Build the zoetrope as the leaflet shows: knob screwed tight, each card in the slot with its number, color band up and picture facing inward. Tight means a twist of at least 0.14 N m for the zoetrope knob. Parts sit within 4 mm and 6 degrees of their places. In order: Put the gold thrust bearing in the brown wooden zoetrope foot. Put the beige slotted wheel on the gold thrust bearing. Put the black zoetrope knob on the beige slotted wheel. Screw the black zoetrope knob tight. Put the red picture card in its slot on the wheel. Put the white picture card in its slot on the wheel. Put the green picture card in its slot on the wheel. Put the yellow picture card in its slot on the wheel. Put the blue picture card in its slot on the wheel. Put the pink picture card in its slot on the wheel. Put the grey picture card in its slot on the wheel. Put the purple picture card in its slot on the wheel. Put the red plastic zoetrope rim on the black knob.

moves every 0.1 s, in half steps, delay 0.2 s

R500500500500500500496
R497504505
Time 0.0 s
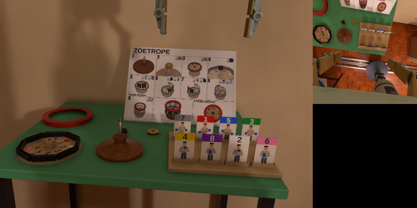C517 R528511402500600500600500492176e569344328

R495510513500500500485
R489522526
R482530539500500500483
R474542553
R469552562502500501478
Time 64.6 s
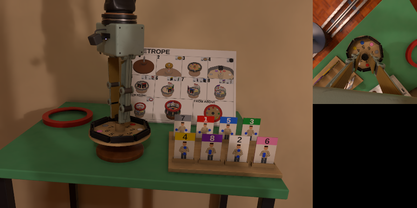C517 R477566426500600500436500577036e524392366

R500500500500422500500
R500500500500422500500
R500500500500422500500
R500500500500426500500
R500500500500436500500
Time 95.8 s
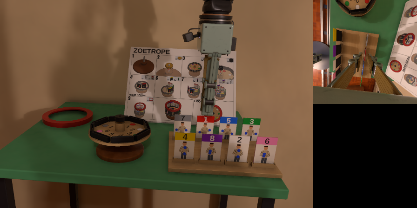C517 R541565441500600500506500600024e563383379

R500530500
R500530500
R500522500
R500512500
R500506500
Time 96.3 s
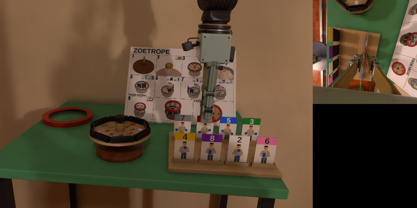C517 R541572441500600500506500600017e562387383

hold
hold
hold
R500500500500500500482
hold
hold
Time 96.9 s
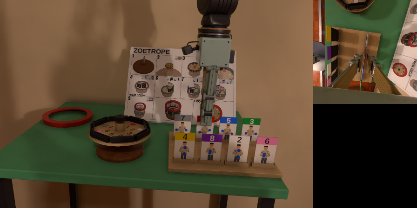C517 R541573441500600500506500600017e562388383

hold
hold
hold
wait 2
R500496500
R500490500
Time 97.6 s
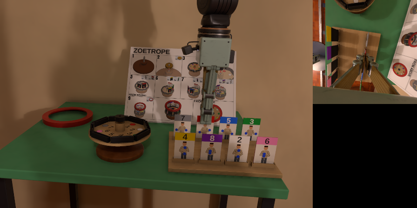C517 R541573441500600500506500600001e562388383

R500484500
R500478500
R500466500
R500454500
R500444500
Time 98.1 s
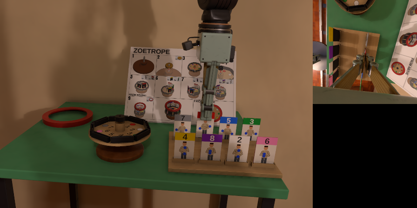C517 R541568441500600500506500600001e563384380

R498436499
R494428498498502499500
R489428501498504499500
R472442503498508499500
R450460503498514499500
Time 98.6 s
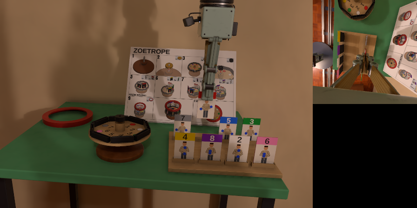C517 R540552441500600501507499600001e565376373

R427480502499520498500
R413492502499524498500
R404500502500526500500
R401504501501526502500
R401502501501528504500
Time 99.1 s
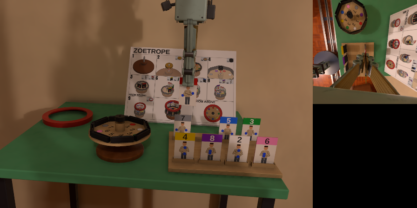C517 R520544442502600499527500596001e555375368

R402500503501528504500
R409502501501526502500
R417504501501524502500
R435512502501518502500
R452520502501512504500
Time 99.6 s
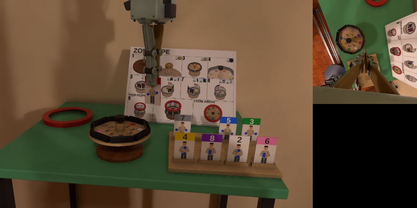C517 R495544442502600499550499586001e540382367

R473526501501508504500
R489530501
R498528501
R500522500
R500516500
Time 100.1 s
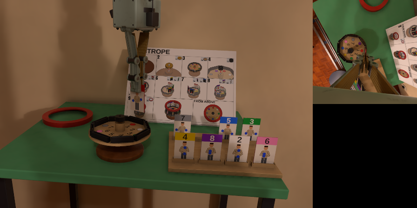C517 R488551442501600499556500583001e535387369

R500512500
hold
hold
hold
R498502499
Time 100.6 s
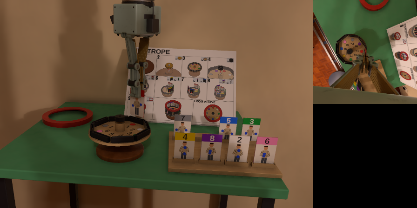C517 R488554442500600500556500583001e535389370

R498506501
R499508502
R499508502
R499508502
R499510502
R500510500
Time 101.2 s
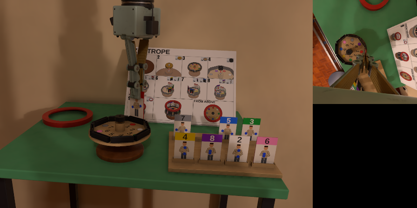C517 R488555443500600500556500583001e534390371

R500510500
R500510500
R500512500
R500510500
R500510500
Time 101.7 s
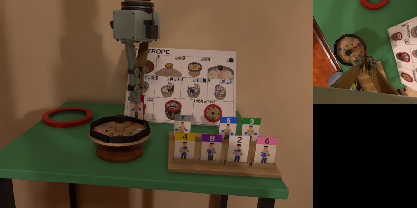C517 R488558443500600500556500583001e534392372

R500508500
R500506500
R502504501
hold
hold
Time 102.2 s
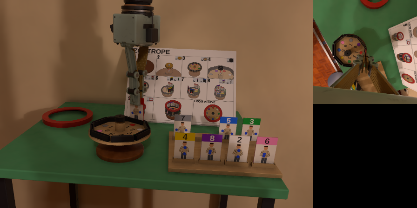C517 R488560443500600500556500583001e533392373

hold
R500502500
R500500500
R500498500
R500496500
R500494500
hold
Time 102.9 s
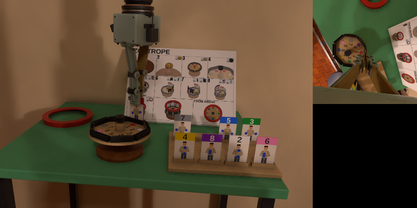C517 R488560443500600500556500583001e533392373

R499498502
hold
hold
hold
R501494498
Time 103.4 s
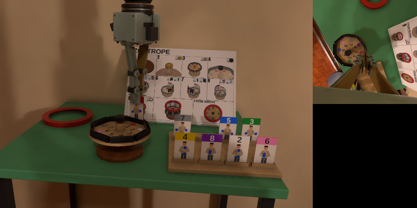C517 R488559443500600499556500583001e534392372

R501488498
R501484498
R498486499
R498494499
R500502500
R502510501
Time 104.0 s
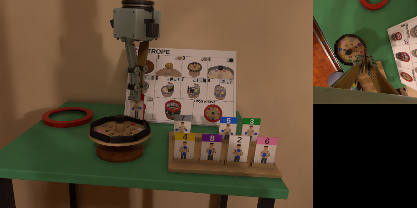C517 R488556443500600500556500583001e534390371

R500510500
R500512500
R500512500
R502512501
R500508500
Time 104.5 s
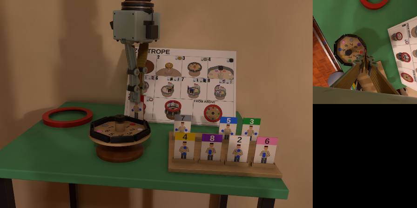C517 R488558443500600500556500583001e534391372

R500508500
R500506500
R500508500
R500510500
hold
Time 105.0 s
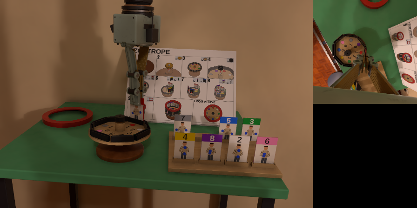C517 R488560443500600500556500583001e533393373

hold
R500508500
R500506500
R500504500
R500502500
R500500500
R500496500
hold
R500496500
hold
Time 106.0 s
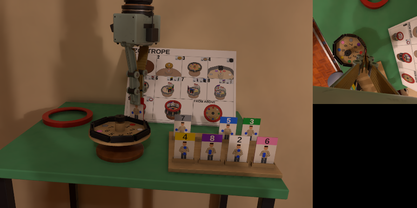C517 R488559443500600500556500583001e533392372

hold
hold
R500502500
hold
hold
hold
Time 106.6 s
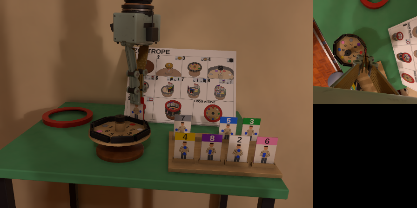C517 R488560443500600500556500583001e533392372

R500500500500500500514
R500500500500500500512
hold
hold
hold
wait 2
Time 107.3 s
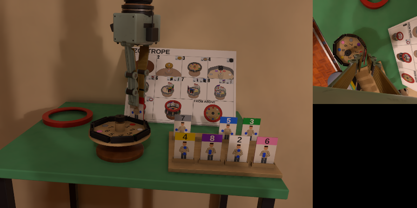C517 R488560443500600500556500583018e533392372

hold
hold
R498496499
R498488499
R500476500
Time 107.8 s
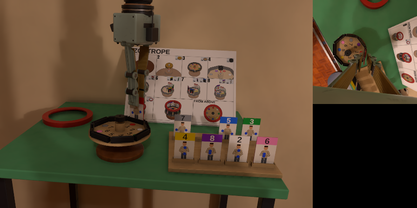C517 R488559443500600500556500583018e533392372

R502464499
R502454499
R505452497500498500500
R517462492500496500500
R533472484500496500503
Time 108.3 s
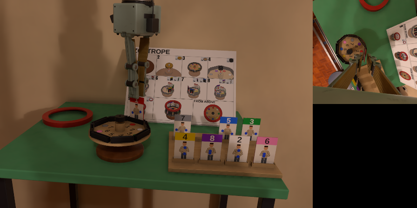C517 R488551442500600500556500583018e536386368

R552484474498494499500
R567496466498492499500
R577502458498490499500
R582502453498488499500
R584504454499488498500
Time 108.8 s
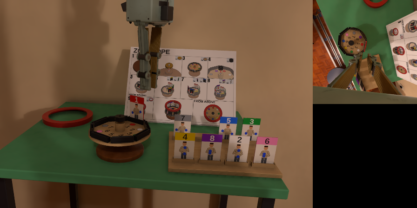C517 R501546436499600501551500586021e545376364

R584508456499488498500
R584506454497490497500
R587504452497490497503
R587504450499488498500
R587504450499488498500
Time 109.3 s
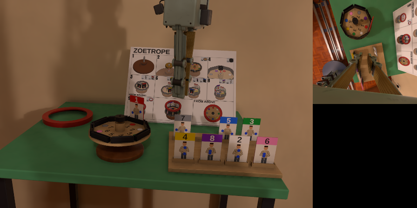C517 R524547423499600501541500591021e557367359

R587506450497490495500
R584508454497488495500
R577514458497486497500
R565522463497484497500
R546536475497478497500
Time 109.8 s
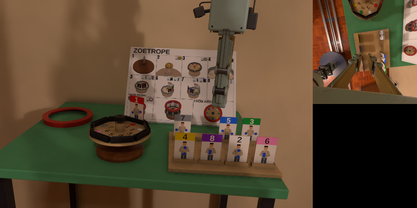C517 R547549410499600501530499595024e570361357

R529548485499476496500
R516558494499478496500
R505558495499480498496
R500554500501488498500
R500546500501494498495
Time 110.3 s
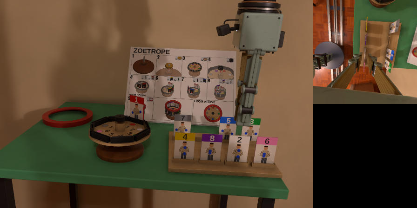C517 R557561405500600500510500599024e570368366

R500538500
R499530502
R499522502
R499512502
R500504500
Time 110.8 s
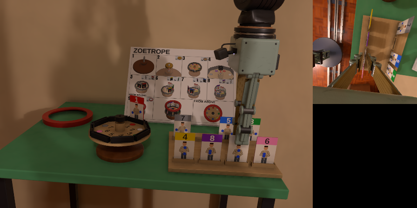C517 R557572405501600499506500600018e568374372

hold
R500500500
hold
R500500500500500500482
hold
hold
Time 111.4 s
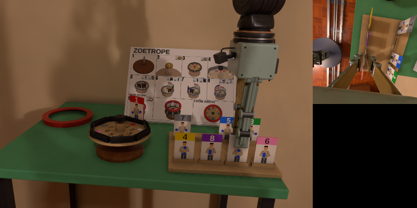C517 R557573405501600500506500600018e567376373

hold
hold
hold
hold
hold
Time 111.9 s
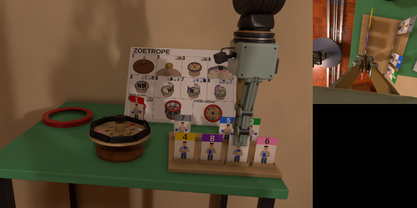C517 R557573405501600500506500600001e567375373

R500496500
R500492500
R498484499
R498476501
R500466500
R500456500
R498442499
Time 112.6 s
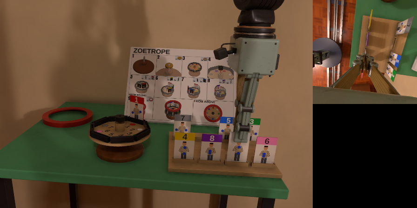C517 R556570405501600500506500600001e568373371

R498432499
R496428501500504500500
R490430506498510501500
R479440509498516499500
R467454514498524499500
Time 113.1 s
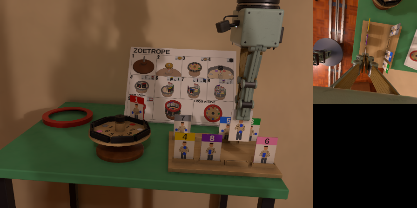C517 R556552405500600501508499600001e573359356

R454470519498530499500
R449482522498534499500
R442494524499536502500
R440498526501538502500
R439500528501538502500
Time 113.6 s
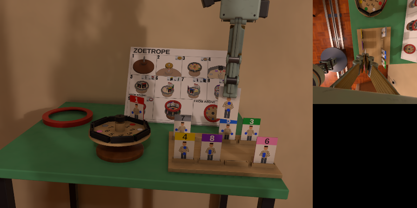C517 R546542409501600500531500595001e569357351

R440500526501536502500
R440502526501536502500
R440500526501536502500
R440500526501536502500
R440502526501536502500
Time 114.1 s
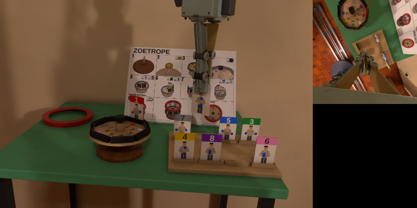C517 R530542416501600499562500578001e560362354

R440502526501536502500
R438500523501536502500
R438500525501536502500
R438498525501536502500
R443504527501534502500
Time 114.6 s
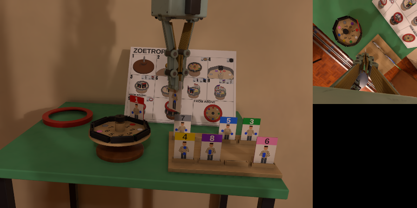C517 R511542424501600499587500549001e549369357

R448510524501532502500
R458520520501526502500
R470528513501518502500
R484536506503508503500
R494538500
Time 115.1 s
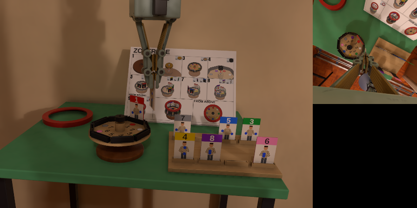C517 R498545430501600499598499522001e541377362

R499534498501502502500
R499526498
R501518498
R500510500
R500504500
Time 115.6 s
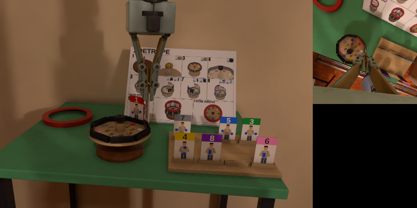C517 R496553430500600499598500519001e539381365

R500502500
hold
hold
hold
R501502498
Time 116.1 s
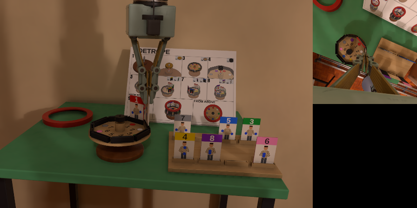C517 R496554430500600499598500519001e539381365

R501504498
R501508498
R500512500
R498514499
R498514499
R500512500
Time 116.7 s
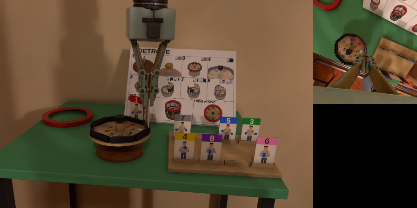C517 R496556430500600499598500519001e538382366

R500512500
R500512500
R500510500
hold
hold
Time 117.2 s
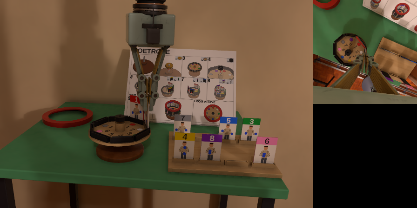C517 R496560430500600499598500519001e537384367

hold
hold
R500500500500498500514
R500500500500498500512
R498500499500500500500
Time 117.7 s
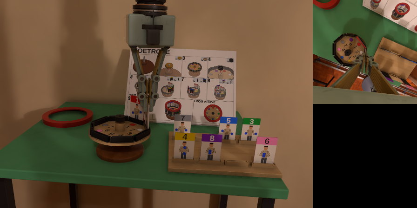C517 R496560430500600500598500519001e537384367

hold
R500500500
hold
hold
hold
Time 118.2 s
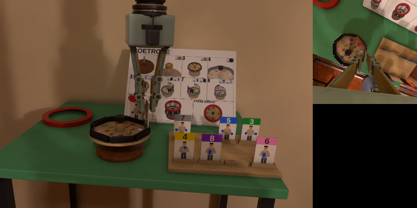C517 R496560430500600500598500519018e537384367

hold
R500494500
R502486501
R502474501
R502462501
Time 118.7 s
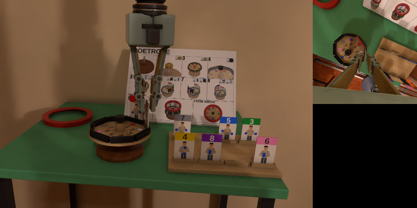C517 R496559430500600500598500519018e537384367

R502454501
R506450502500498500503
R520460503501492498500
R538468504501484498500
R563484506498474499500
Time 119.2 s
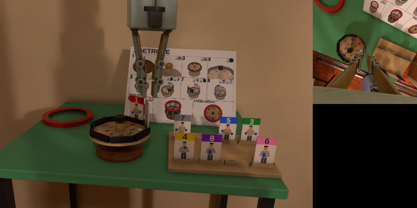C517 R498547430500600501598500522021e542376362

R582496509498468499500
R593502510498466499500
R595504508498464499500
R596504511501462498500
R598506511501462498500
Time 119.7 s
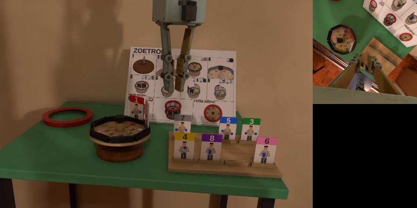C517 R520545432499600500587501550021e555371363

R596506511501462498500
R597506515501462496500
R596504513499462496500
R595506510499462496503
R595508510501462498500
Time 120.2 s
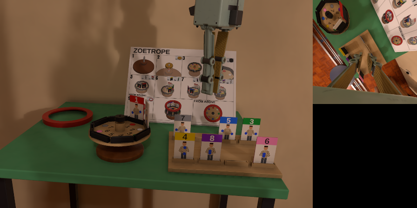C517 R546547436499600500563501578021e570369367

R591510509501464498500
R586514512501464496500
R578522512501462496500
R562534508501462496500
R542544505501466496500
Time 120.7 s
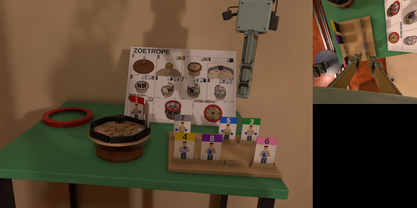C517 R570550438499600500531500595024e584370371

R520554503501472496500
R506558502501478496497
R499556502501486498500
R500548500501492498495
R502540501
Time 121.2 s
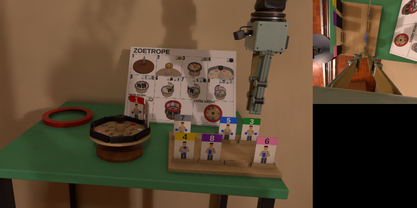C517 R576565439500600499507501600023e586378381

R501534498
R499524498
R499514498
hold
hold
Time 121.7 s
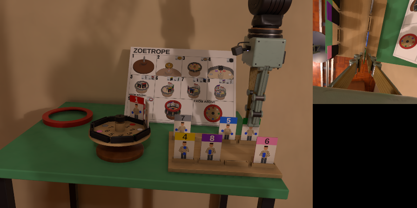C517 R576573439500600500506500600019e585384385

R500500500
hold
R500502500500500500481
R500500500
hold
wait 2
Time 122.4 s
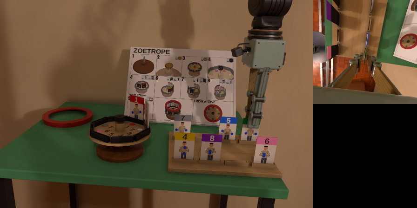C517 R576573439500600500506500600014e585384385

hold
hold
hold
R500496500
R500492500
R500484500
